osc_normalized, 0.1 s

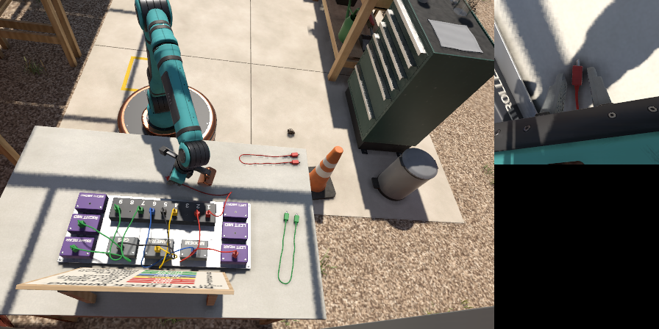R 633 235 864, -1 -40 -92, -100 2 0, 32. Camera 1151 457 1889, -53 4 -85, -15 98 14

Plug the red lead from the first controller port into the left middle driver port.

[0.000, 0.000, 0.000, 0.004, -0.005, 0.005, 0.42]
